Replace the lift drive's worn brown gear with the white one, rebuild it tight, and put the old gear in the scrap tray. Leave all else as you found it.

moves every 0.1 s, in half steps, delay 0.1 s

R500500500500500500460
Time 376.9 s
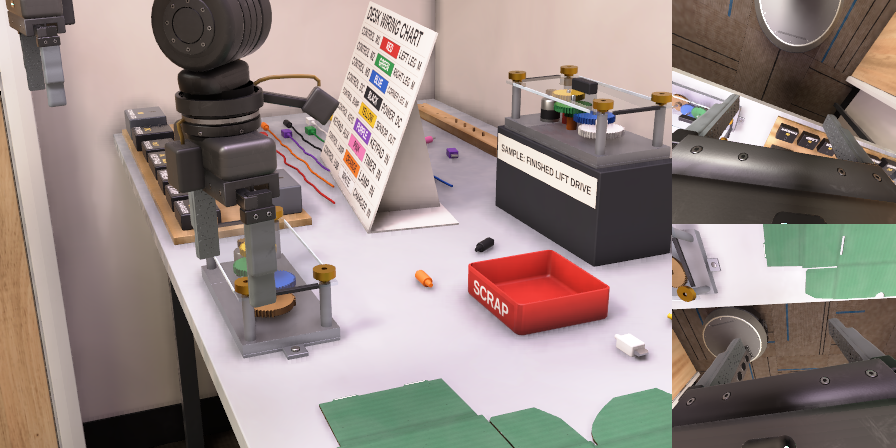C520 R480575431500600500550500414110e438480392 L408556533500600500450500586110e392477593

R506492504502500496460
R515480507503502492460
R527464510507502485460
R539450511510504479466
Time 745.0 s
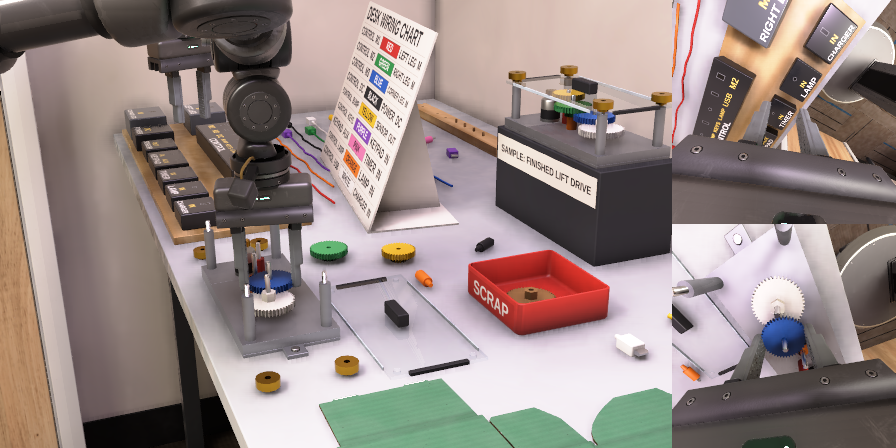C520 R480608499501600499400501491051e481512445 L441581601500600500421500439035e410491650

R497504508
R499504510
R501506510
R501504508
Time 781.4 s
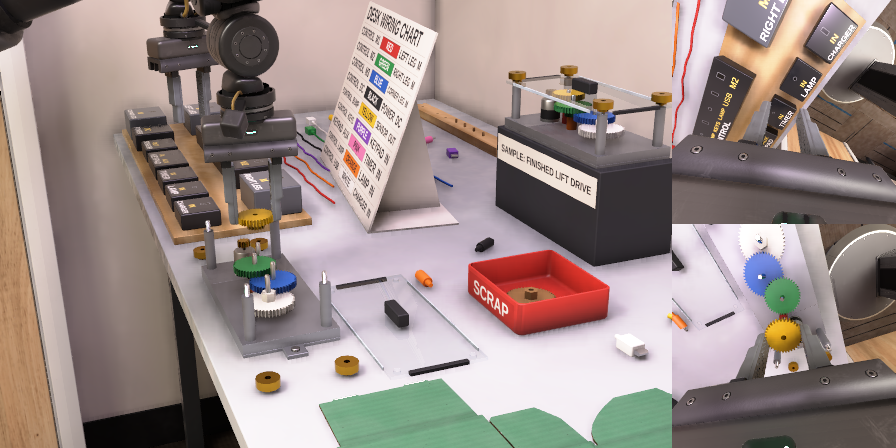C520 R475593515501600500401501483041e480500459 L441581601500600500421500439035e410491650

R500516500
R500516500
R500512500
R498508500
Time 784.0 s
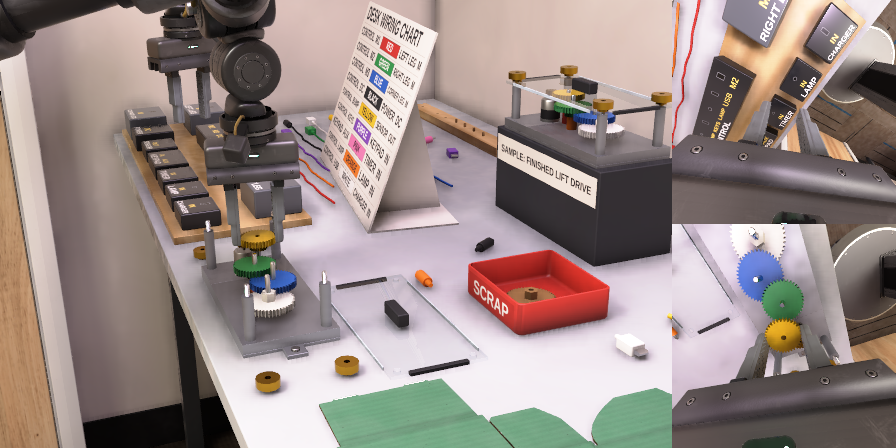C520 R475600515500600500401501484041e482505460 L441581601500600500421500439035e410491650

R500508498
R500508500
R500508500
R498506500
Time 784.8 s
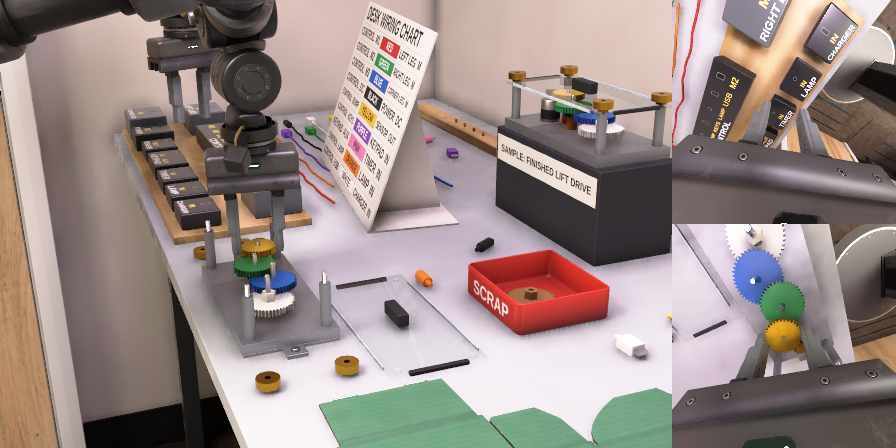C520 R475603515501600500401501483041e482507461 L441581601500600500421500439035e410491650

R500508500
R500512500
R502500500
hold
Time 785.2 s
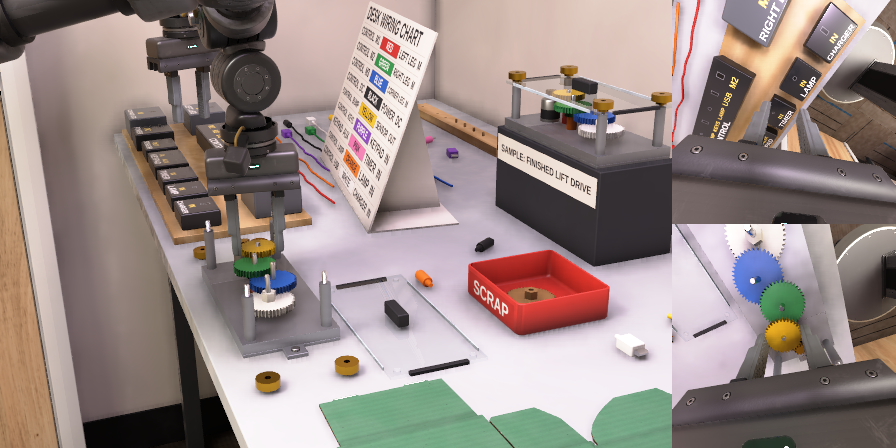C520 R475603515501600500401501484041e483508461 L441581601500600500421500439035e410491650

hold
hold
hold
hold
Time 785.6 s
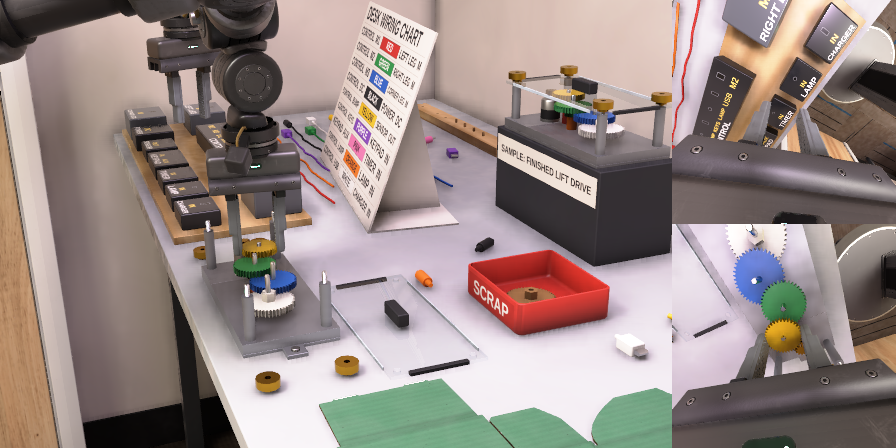C520 R475603515501600500401501483041e483508461 L441581601500600500421500439035e410491650

hold
R498500498
R496500498
hold
hold
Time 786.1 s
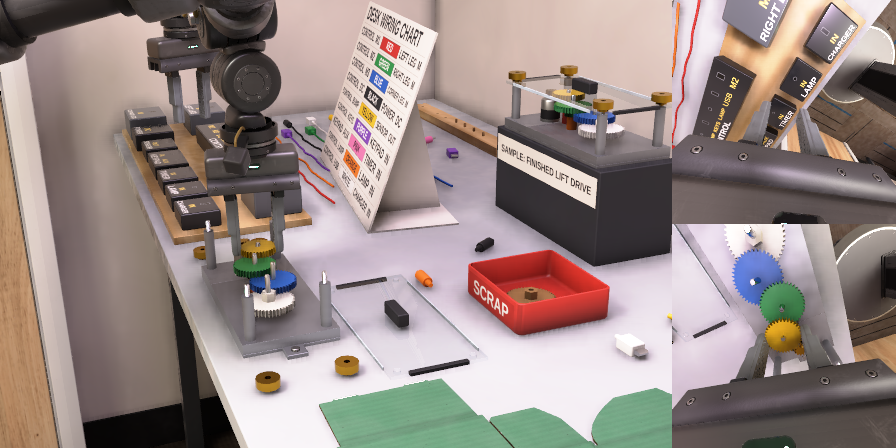C520 R475603515501600500401501484041e483507460 L441581601500600500421500439035e410491650

hold
R500500500500500500514
R500500500500500500511
hold
hold
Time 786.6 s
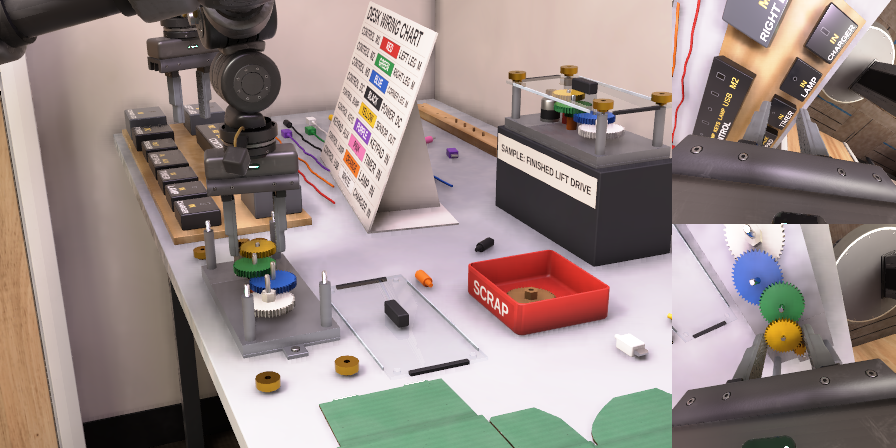C520 R475603515501600500401501484054e482507461 L441581601500600500421500439035e410491650

R498492500
R498478500
R506460498500498500500
R515444491500496500500
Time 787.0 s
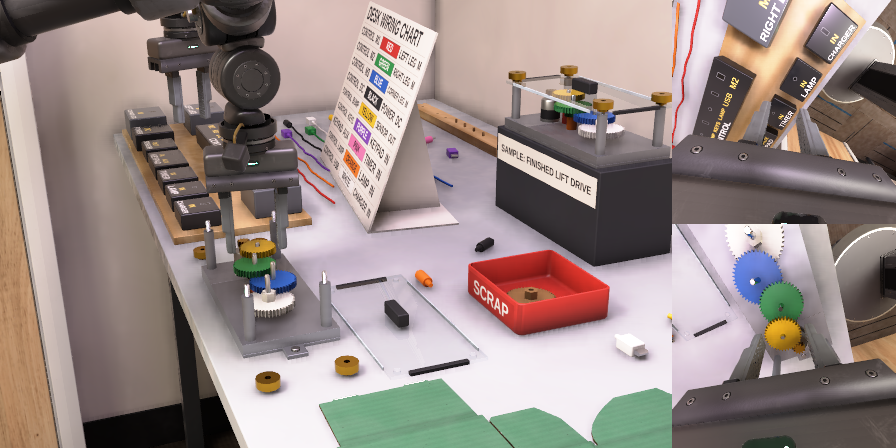C520 R474600515500600500401500483052e482505460 L441581601500600500421500439035e410491650

R531448482500494500500
R548470470500492500500
R557492463500492500500
R561502461500492500500
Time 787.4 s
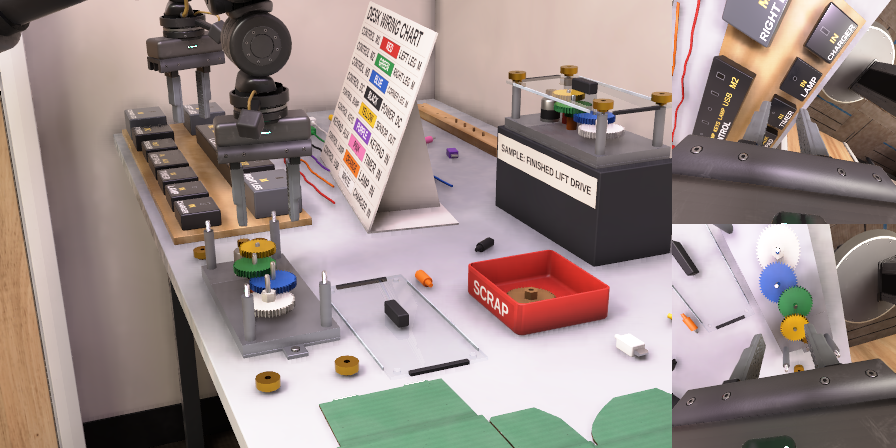C520 R480592511501600500402501479052e480500454 L441581601500600500421500439035e410491650

R563504461500492500494
R563504461498494500500
R563504461498494500494e496500480
R565502459500492498494e497498482
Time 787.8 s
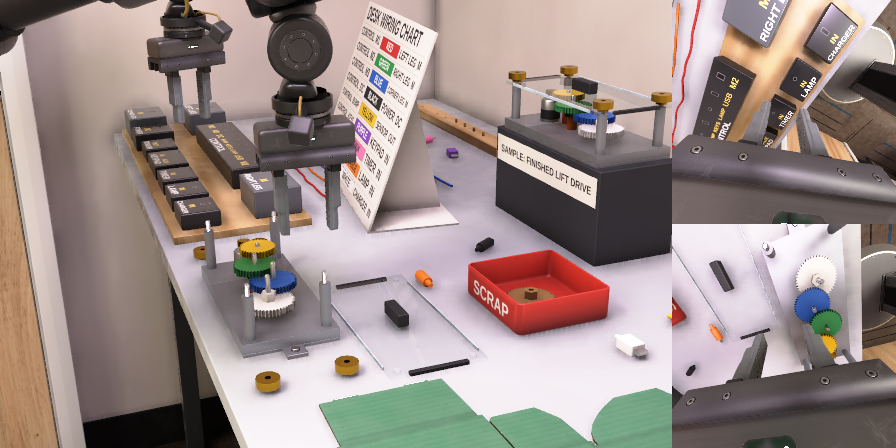C520 R493592503500600500403500474046e479502448 L441581601500600500421500439035e410491650

R565502459500492498500
R565502463500494500494
R561512465500494500494
R554530468500494498500
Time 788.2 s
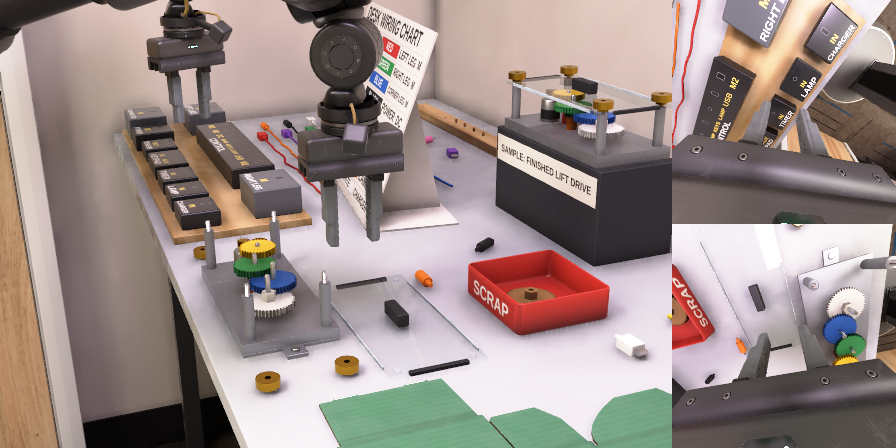C520 R508593494500600500405500469034e479503445 L441581601500600500421500439035e410490650

R542548473500496498500
R531560482
R517560491500498500500
R508548495
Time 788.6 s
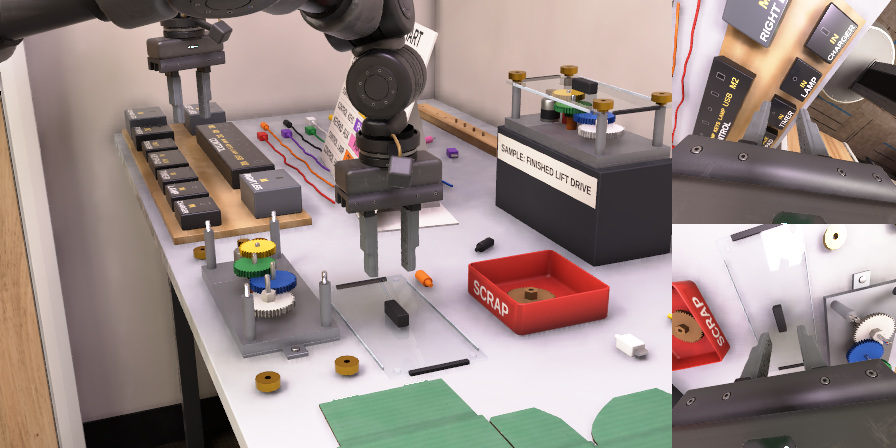C520 R516602490500600500406500466034e481508445 L441581601500600500421500439035e410490650

R502530500
hold
R498502500
hold
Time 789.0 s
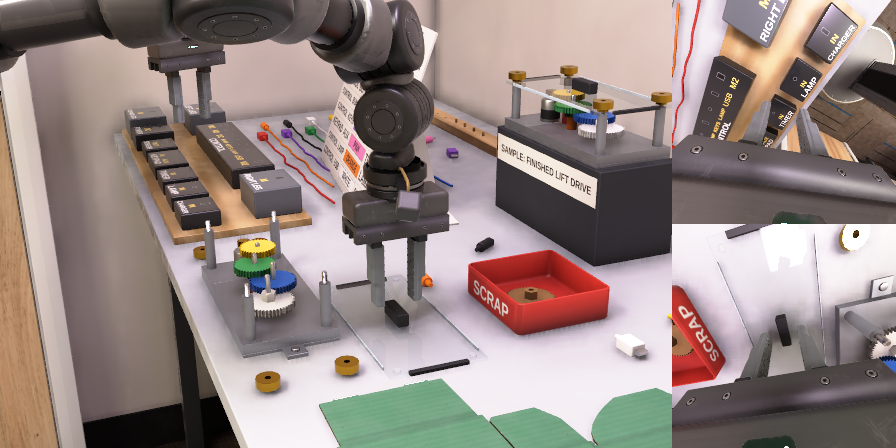C520 R517609489500600500406500466034e482513446 L441581601500600500421500439035e410490650

hold
hold
R500502502
R500506502
R500512500
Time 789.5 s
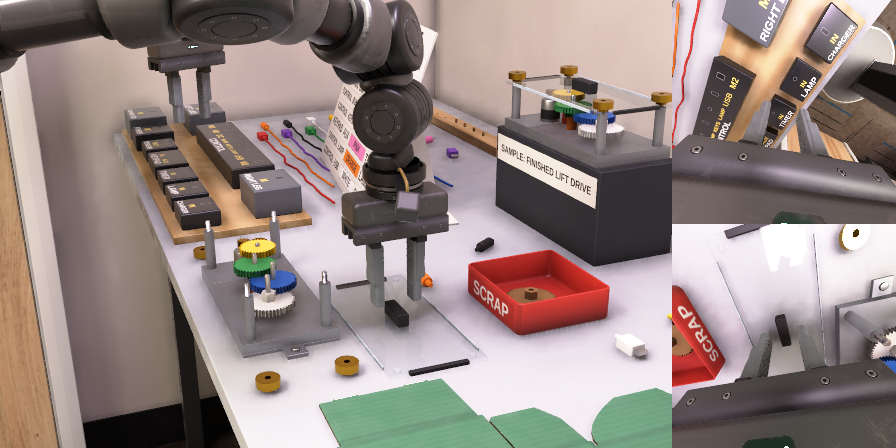C520 R517609489500600500406500466034e482513446 L441581601500600500421500439035e410490650

R500516498
R500516500
R500514500
R500512502
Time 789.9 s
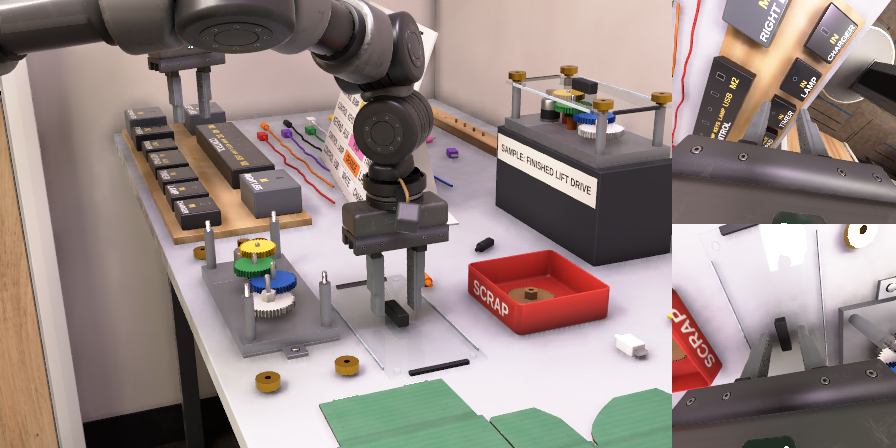C520 R517612489500600500406500466034e482515446 L441581601500600500421500439035e410490650

R500510500
hold
hold
R500498500500500500492
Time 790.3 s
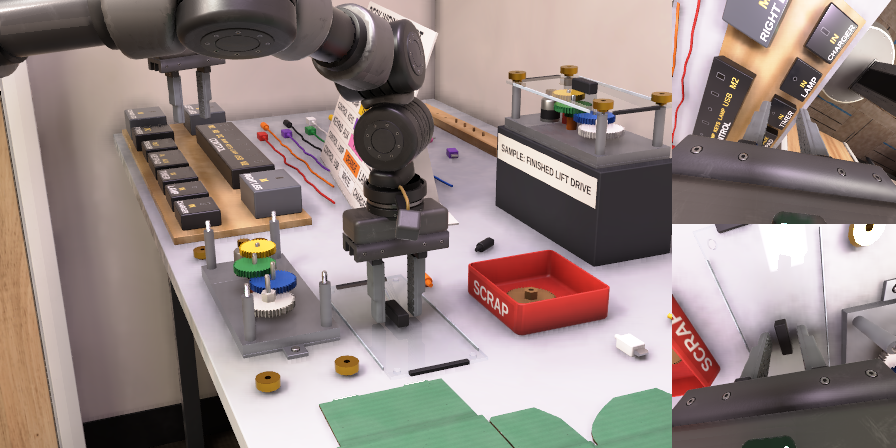C520 R517614489500600500406500466034e483516447 L441581601500600500421500439035e410490650

hold
hold
hold
R498500500500500500492
hold
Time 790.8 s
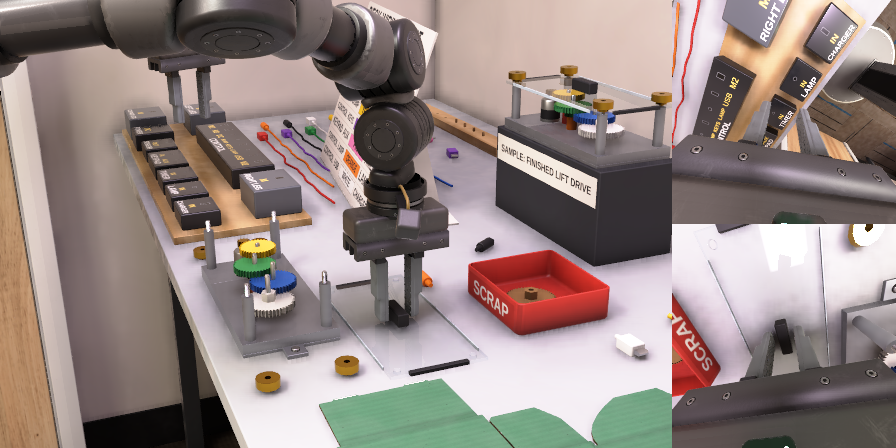C520 R517614489500600500406500466020e483516447 L441581601500600500421500439035e410490650

R500500500500500500492
hold
R500500500500500500495
hold
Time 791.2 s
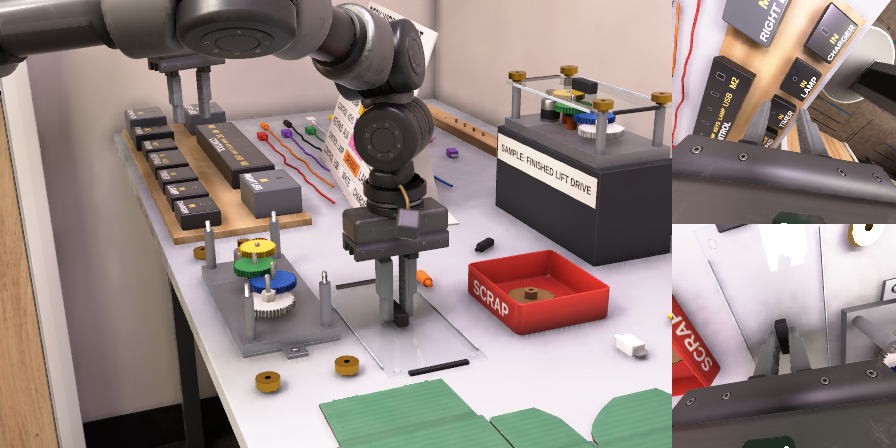C520 R517614489500600500406500466013e483516447 L441581601500600500421500439035e410490650

R500500500500500500494
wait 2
R498488500
R498472500
R498450500
R498436500
R500432500
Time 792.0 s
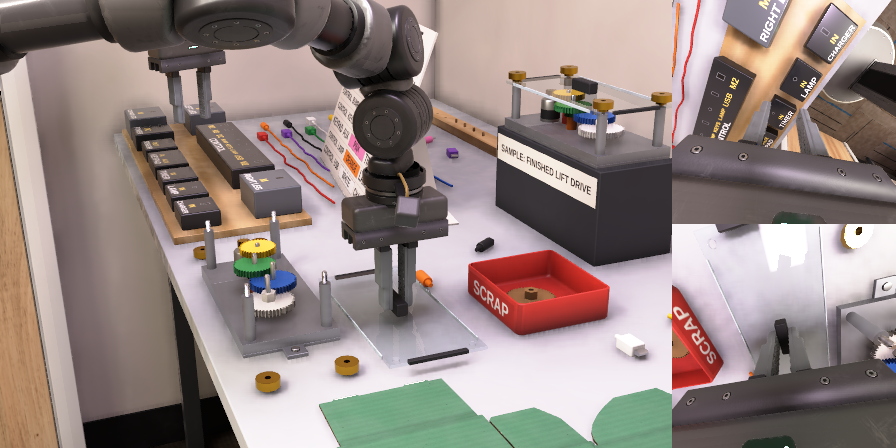C520 R517607489500600500406500466013e481511445 L441581601500600500421500439035e410490650

R500434500
R500432502
R496434502e486454501
R481444508
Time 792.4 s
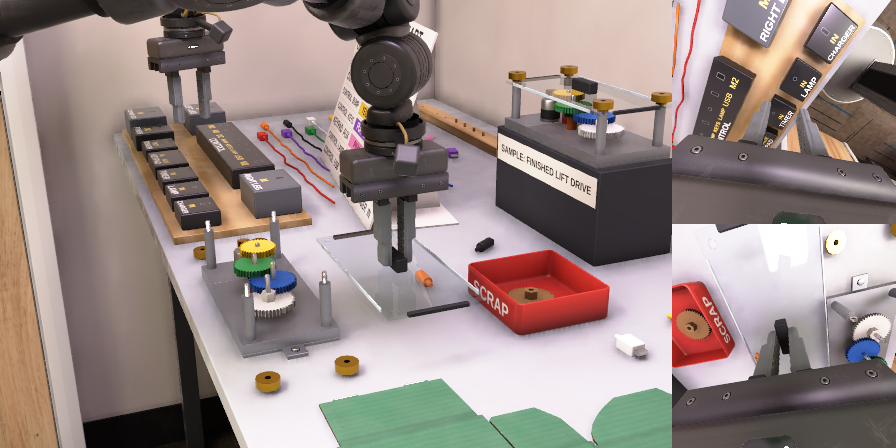C520 R517595489500600500406500466013e480505445 L441581601500600500421500439035e410490650

R461454513
R445472518
R439488519500500500500
R439498519
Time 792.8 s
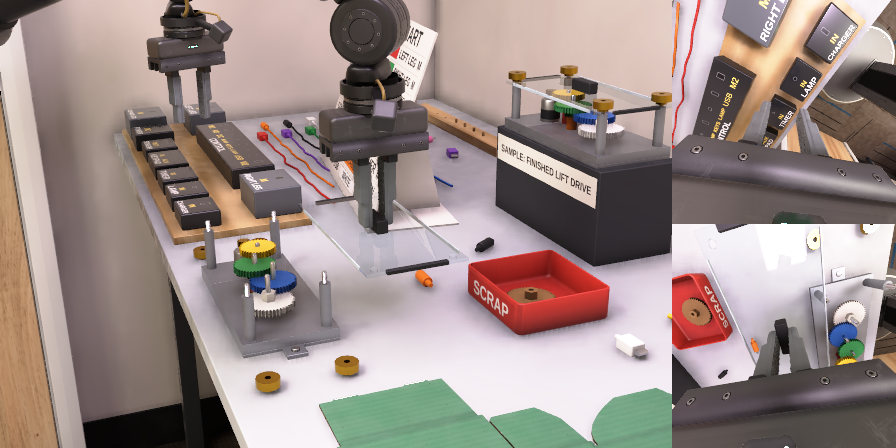C520 R508586492501600500406500466013e477498442 L441581601500600500421500439035e410491650

R441500521
R440500523
R438500523
R437500521
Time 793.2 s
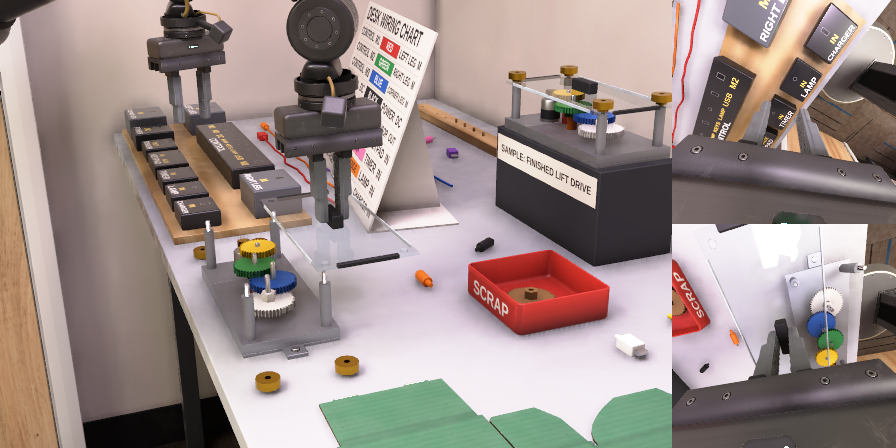C520 R498586496501600500406501466013e476497442 L441581601500600500421500439035e410491650

R437500521
R437500521
R439502519
R451506516
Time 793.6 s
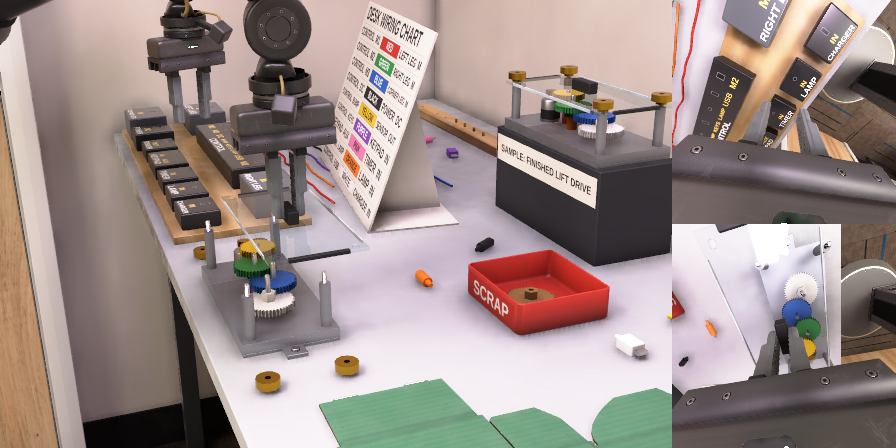C520 R485586500501600500406501466013e477497443 L441581601500600500421500439035e410491650

R467510513e503498516
R483510507e501498510
hold
hold
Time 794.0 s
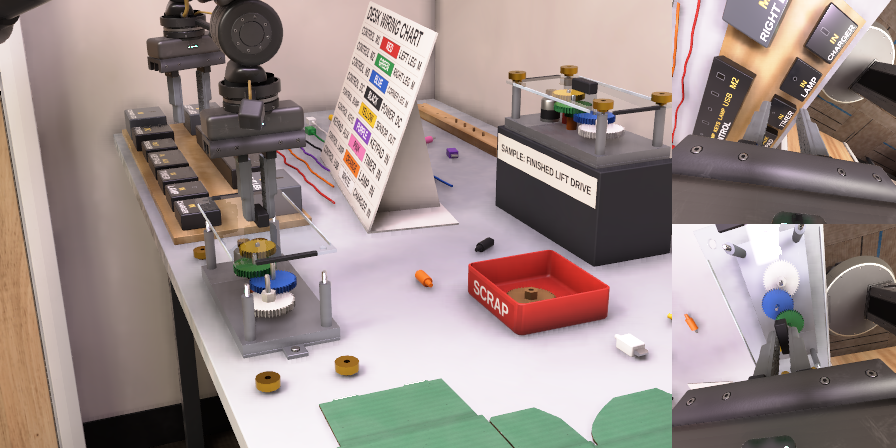C520 R477588503500600500406500466013e477496446 L441581601500600500421500439035e410491650

hold
hold
R500500500
R500504500
R500508498
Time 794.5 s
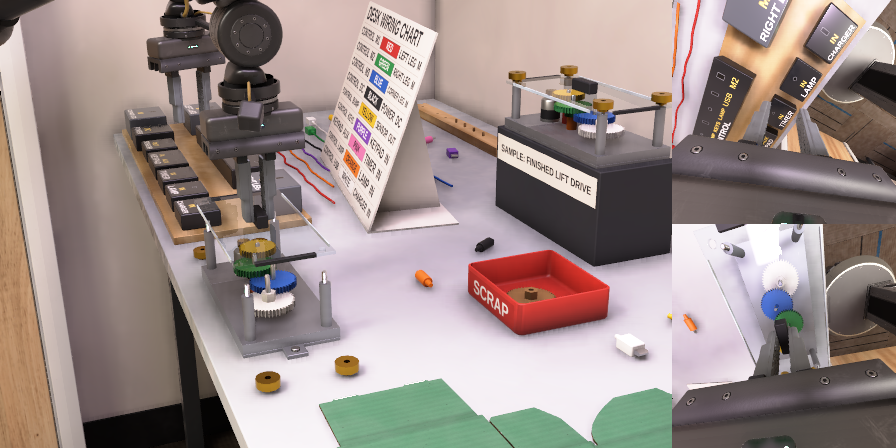C520 R477588503500600500406500466013e477497446 L441581601500600500421500439035e410491650

R500510498
R500510500
R500508502
R500508502
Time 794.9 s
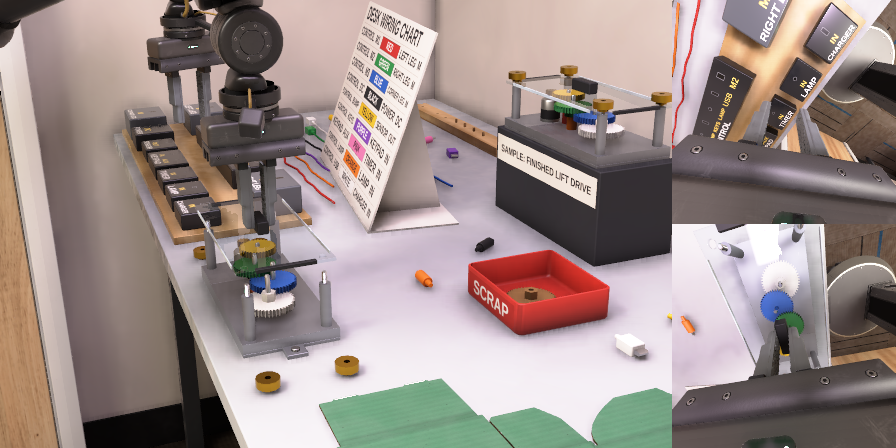C520 R477590503500600500406500466013e478498446 L441581601500600500421500439035e410491650

R500506500
hold
hold
hold
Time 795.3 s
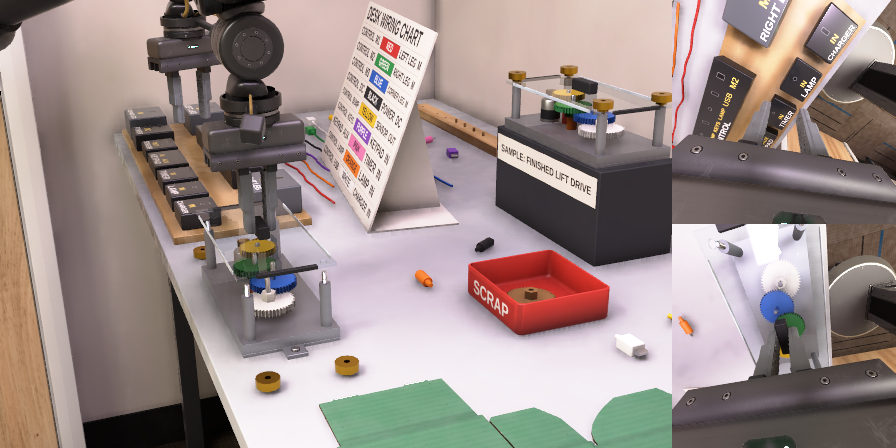C520 R477591503500600500406500466013e478499446 L441581601500600500421500439035e410491650

hold
R500500500
R500502498
R500504498
R500504498
R500504500
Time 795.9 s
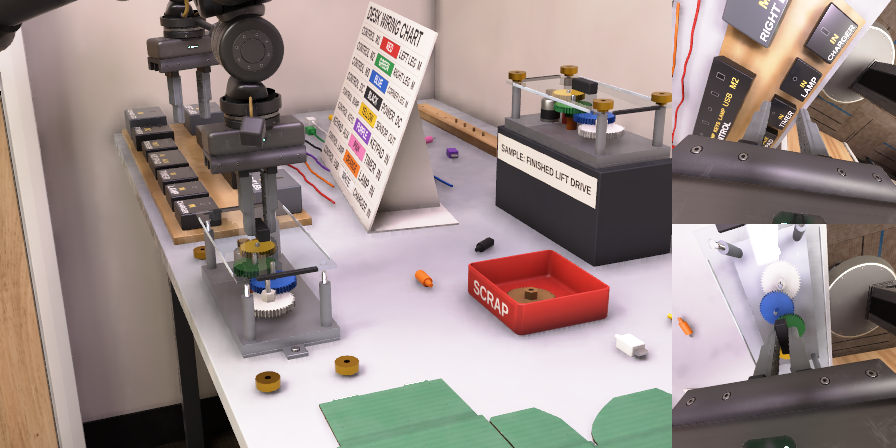C520 R477592503500600500406500466013e478499446 L441581601500600500421500439035e410491650

R500504500
R498504500
R498504500
R500504500
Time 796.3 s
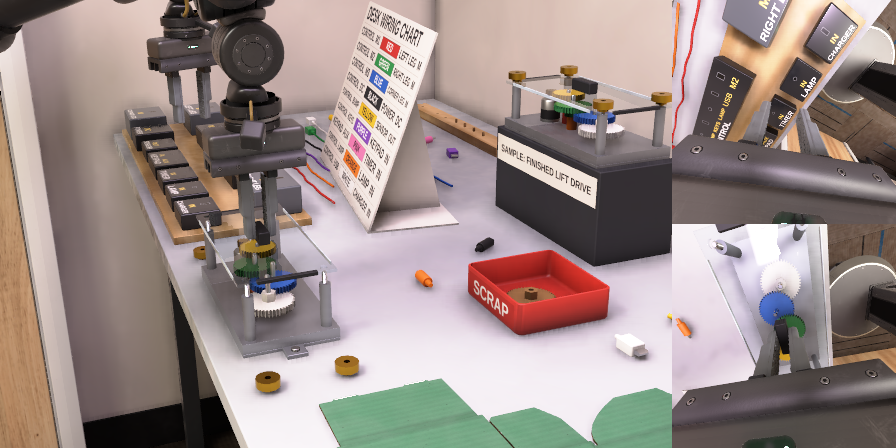C520 R477593503500600500406500466013e478500446 L441581601500600500421500439035e410491650

R500504500
R500504500
R500504500
R500506498
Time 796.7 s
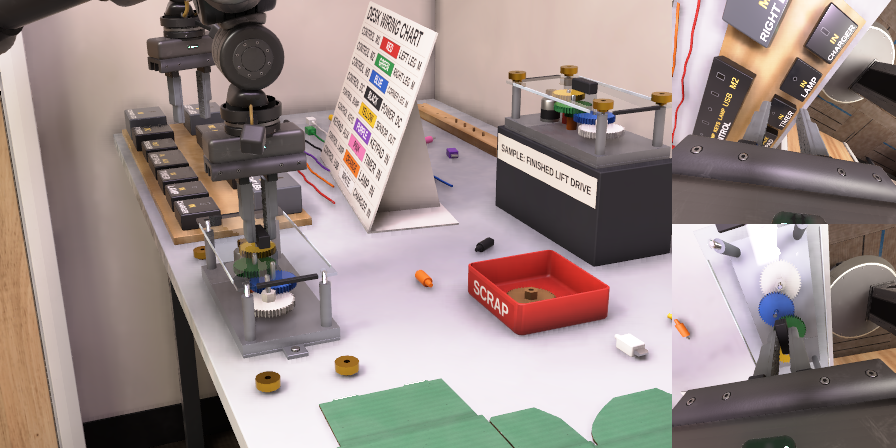C520 R477594503500600500406500466013e479501447 L441581601500600500421500439035e410491650

R498506498
R498506500
R500506500
R500508500
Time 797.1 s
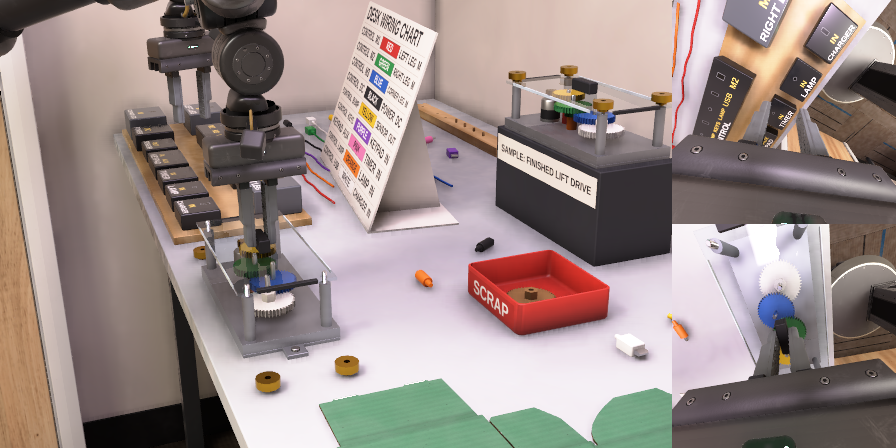C520 R477596503500600500406500466013e479502447 L441581601500600500421500439035e410491650

R500508500
R500506500
R500506500
R500508500
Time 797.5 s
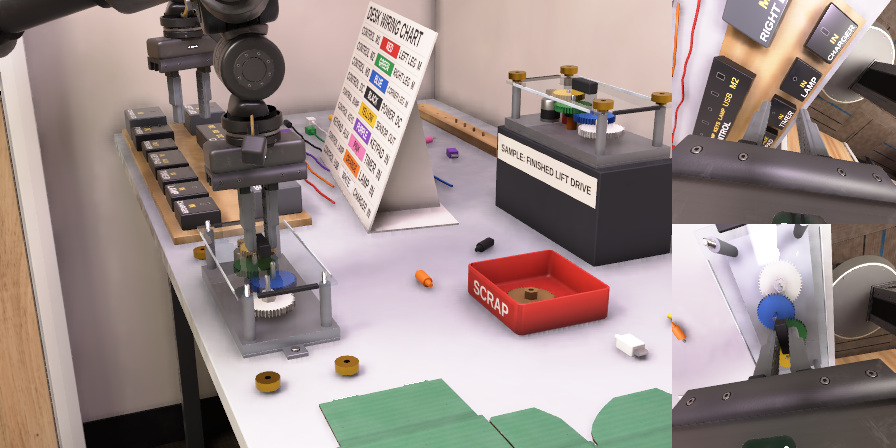C520 R477597503500600500406500466013e479503447 L441581601500600500421500439035e410491650

R500500500
hold
hold
hold
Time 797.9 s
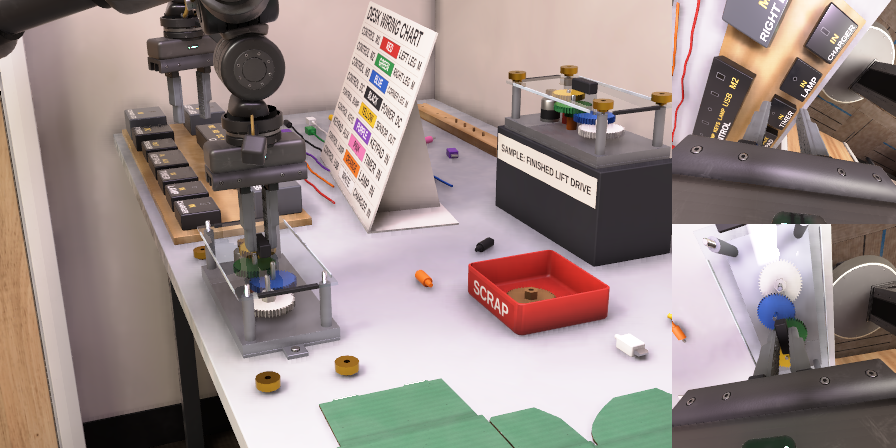C520 R477597503500600500406500466013e479503447 L441581601500600500421500439035e410491650

hold
hold
R500500500500500500517
hold
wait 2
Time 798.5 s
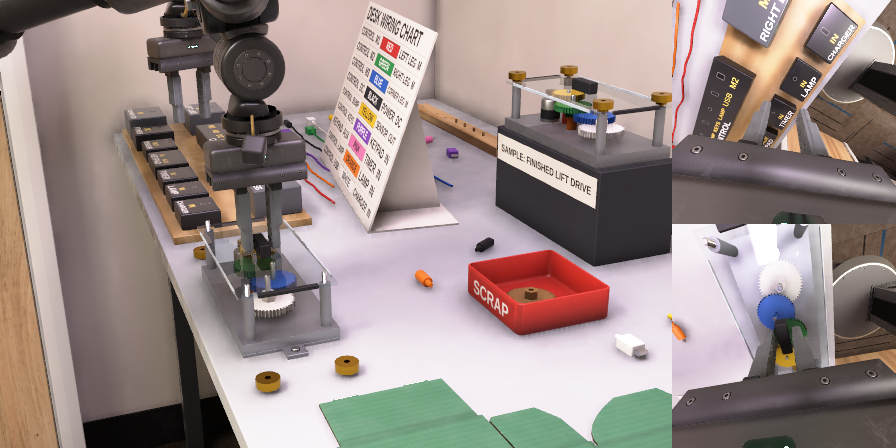C520 R477597503500600500406500466030e480503447 L441581601500600500421500439035e410491650

R500498500500500500508
R500488500
R500474498
R509468483
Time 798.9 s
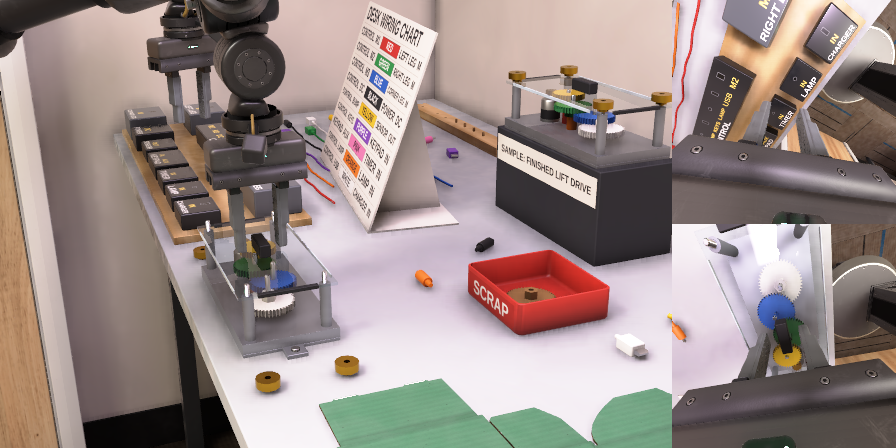C520 R477596503500600500406500466038e479503447 L441581601500600500421500439035e410491650

R521468466
R532480449
R535496439
R537502437
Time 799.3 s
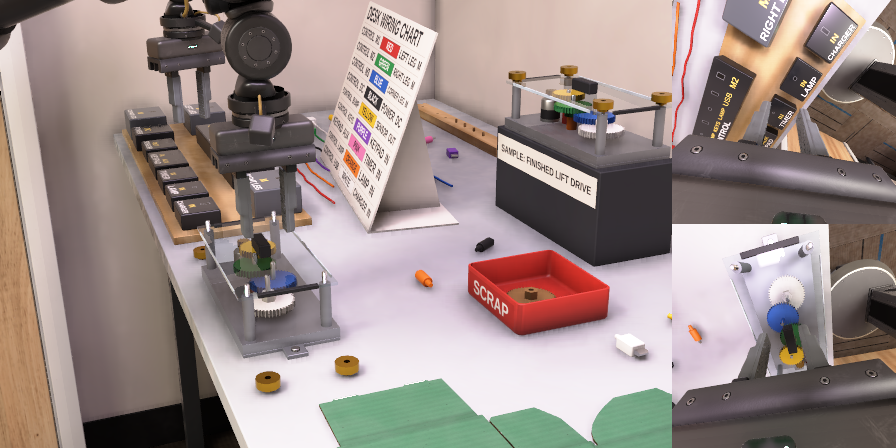C520 R481590497500600500406500466038e477500440 L441581601500600500421500439035e410491650

R537502439
R539500439e482504453
R539502437e480504455
R539504437e481506457
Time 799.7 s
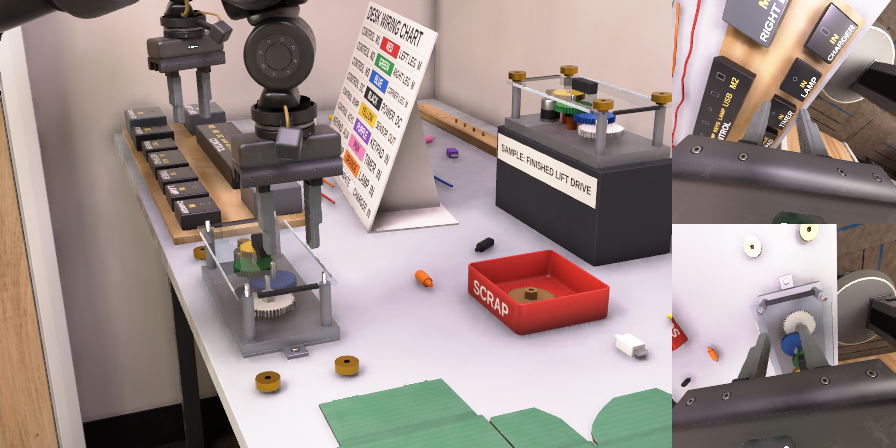C520 R489591484500600500406500465038e473502428 L441581601500600500421500439035e410491650

R539504435
R537504439
R538508441
R532524449
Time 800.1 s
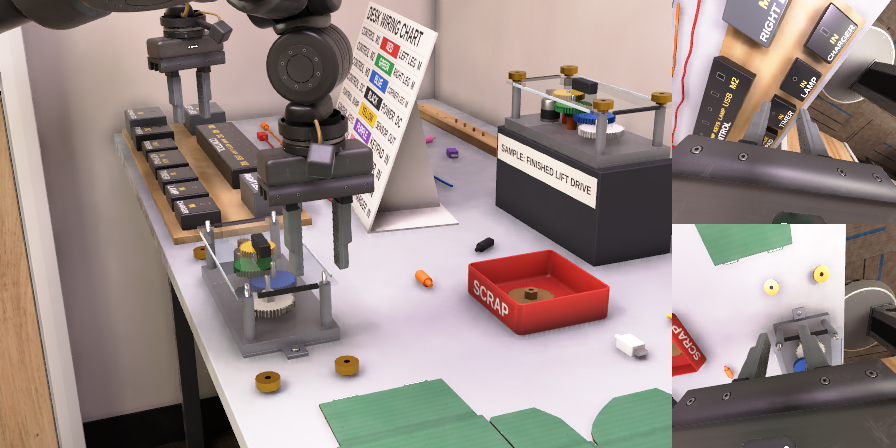C520 R497591471500600500406500466038e469504420 L441581601500600500421500439035e410491650

R523546460
R514562475
R507568487
R502558494
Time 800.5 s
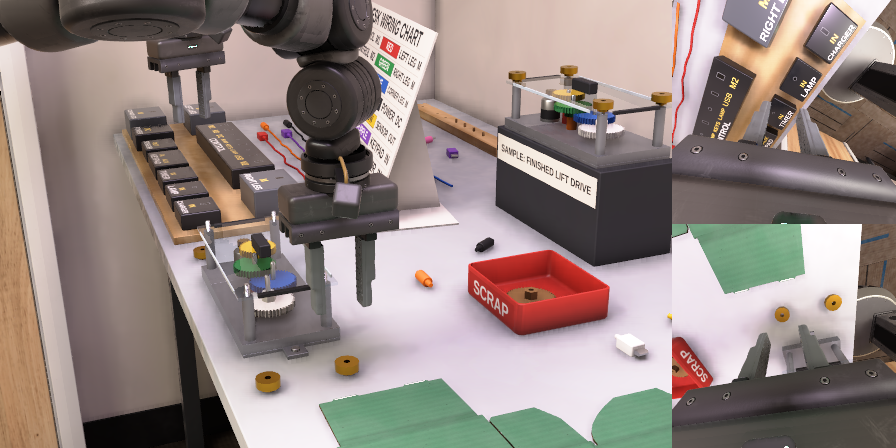C520 R502600462500600500406500465038e469509416 L441581601500600500421500439035e410491650

R500546498
R500524500
R500510500
hold
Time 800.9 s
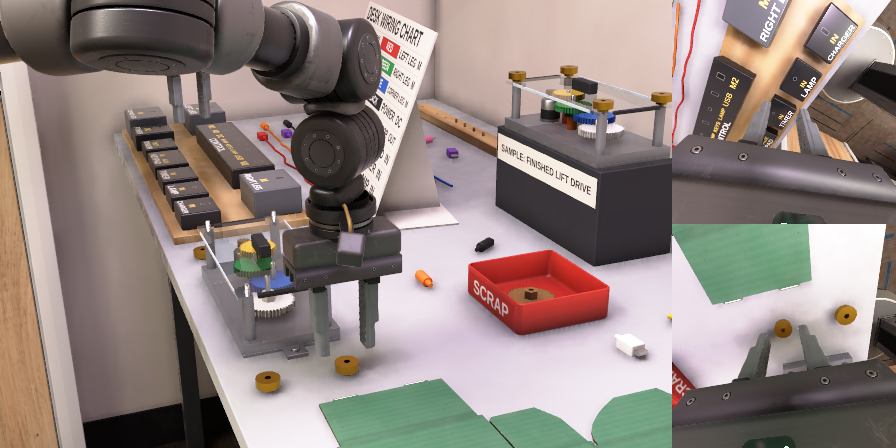C520 R503610461500600500406500466038e470515417 L441581601500600500421500439035e410491650

hold
R500502500
R500506502
R500512502
R500514502
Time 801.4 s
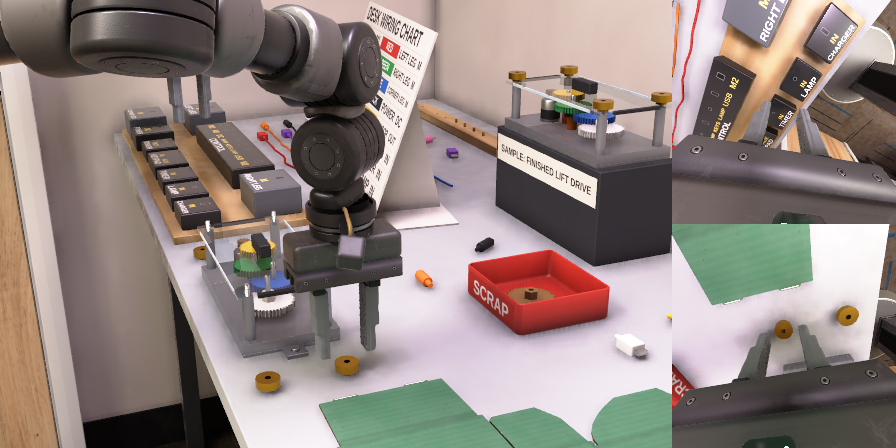C520 R503610462500600500406500466038e471515417 L441581601500600500421500439035e410491650

R500516500
R500516500
R498514500
R498510500e502498502
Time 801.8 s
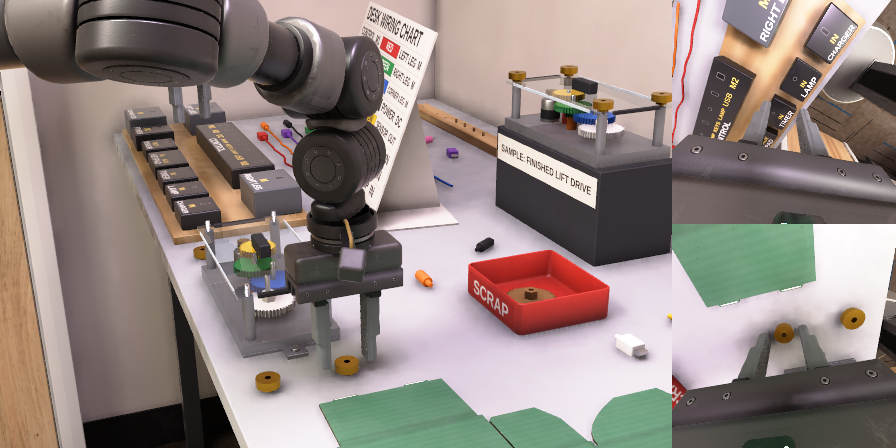C520 R503613462500600500406500466038e471517417 L441581601500600500421500439035e410491650

hold
hold
hold
R500500500500500500495
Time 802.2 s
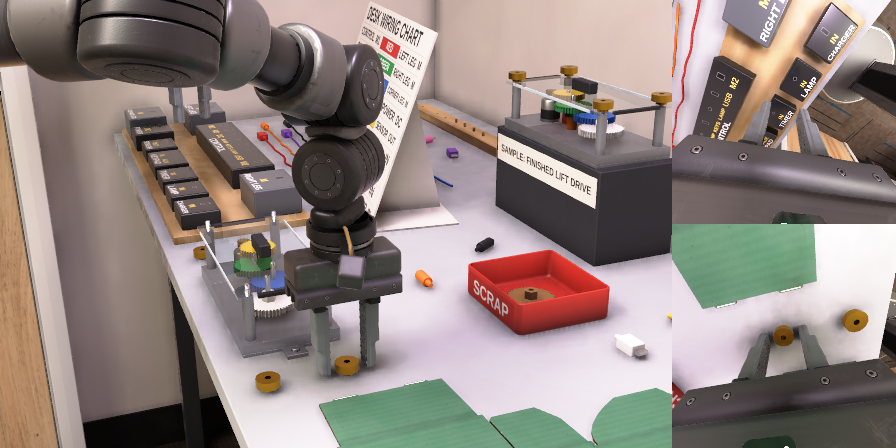C520 R503615462500600500406500466038e471517418 L441581601500600500421500439035e410490650

hold
hold
R500500500500500500495
R500500500500500500495
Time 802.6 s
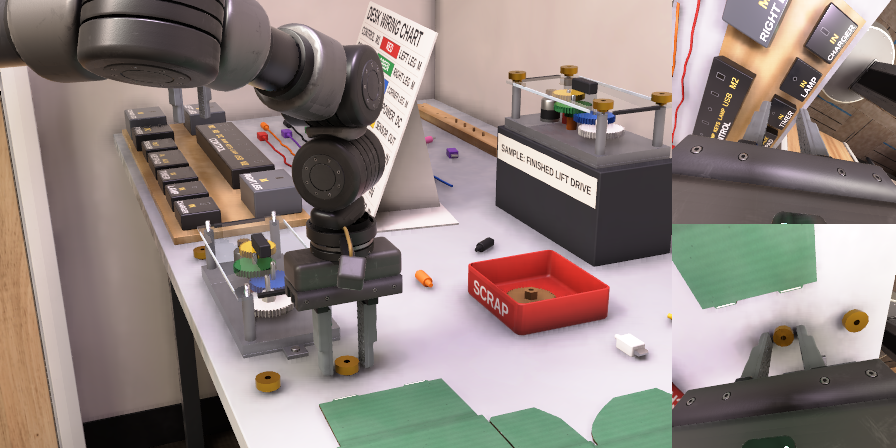C520 R503615462500600500406500466031e471517418 L441581601500600500421500439035e410490650

R500500500500500500495
R500500500500500498495
R500498500500500498495
R500498500500500500495
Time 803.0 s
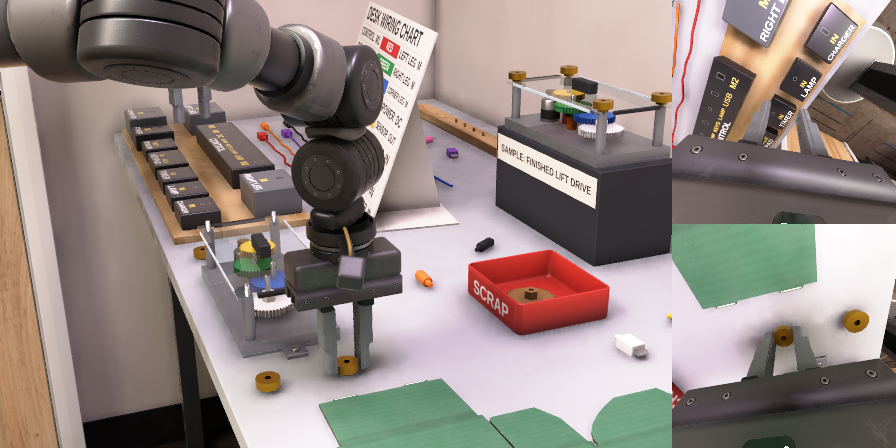C520 R503615462501600500406501466024e471517418 L441581601500600500421500439035e410490650

hold
R500500500500500500495
hold
hold
R498486500
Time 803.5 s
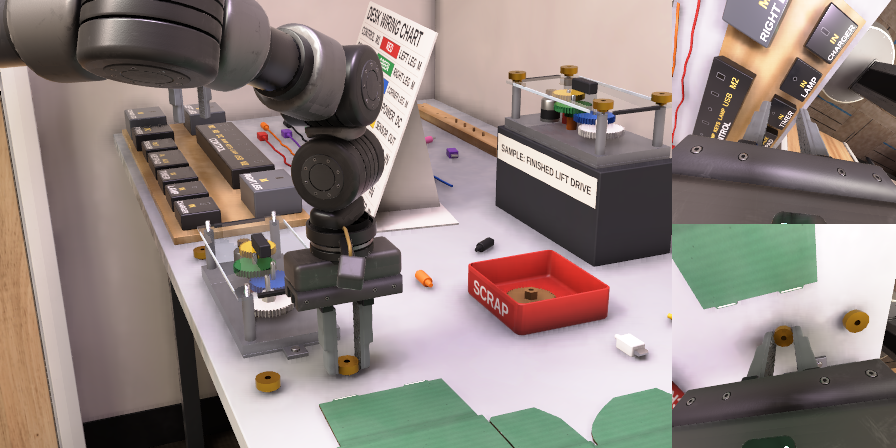C520 R503615462501600500406501466024e471517417 L441581601500600500421500439035e410490650

R498472500
R498454500500496500500
R498442500500492500500
R498436500500486500500
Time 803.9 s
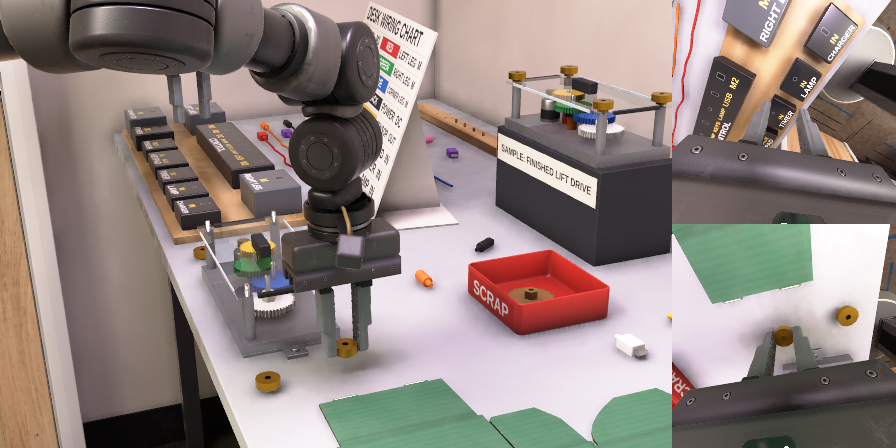C520 R503608462501600500407501464024e470514416 L441581601500600500421500439035e410490650

R500436502500482502500
R500438506500478502500
R499440512498478500500
R496444520498476500500
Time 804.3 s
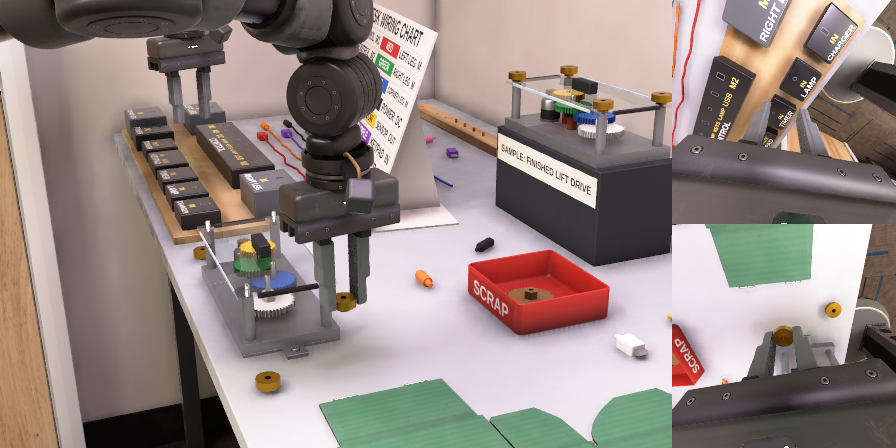C520 R502594463501600500413501450024e468506416 L441581601500600500421500439035e410490650

R490454531500474500500e500466520
R485472543500472500500e506472530
R484488553500470500500
R483494560500468500500
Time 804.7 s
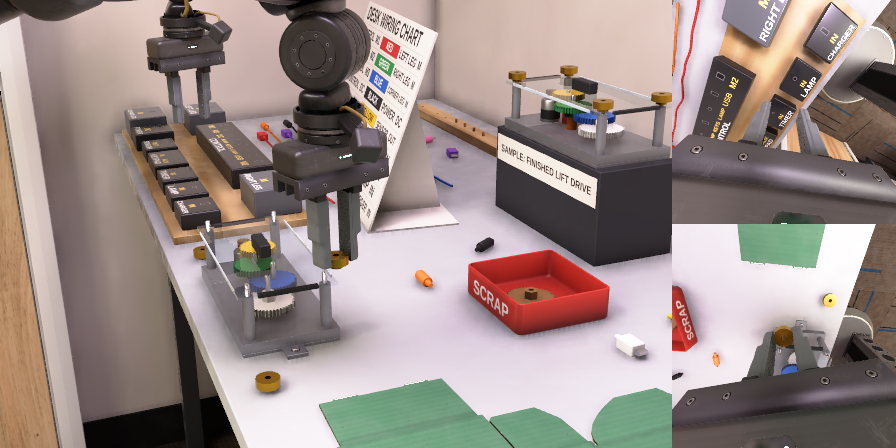C520 R500587469501600500423501436024e468501419 L441581601500600500421500439035e410491650

R480496558500468500500
R484500547500480500500
R489506533
R493506517
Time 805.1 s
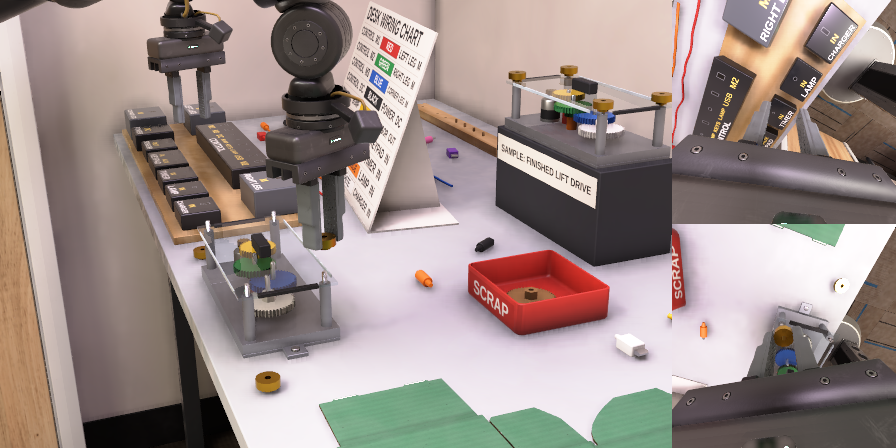C520 R497587480501600500436500423024e471499427 L441581601500600500421500439035e410491650

R498504504
R500500500
hold
hold
R500502500
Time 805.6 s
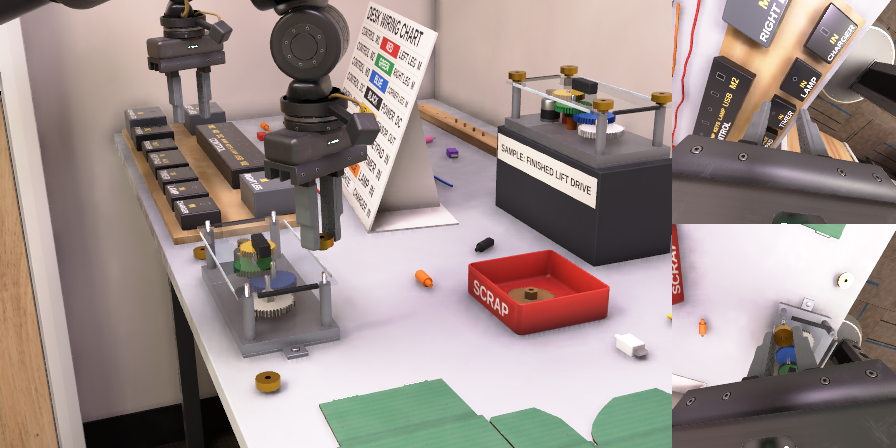C520 R496588481501600500435501424024e472499429 L441581601500600500421500439035e410491650

R502506500
R502508500
R500510500
R500512500
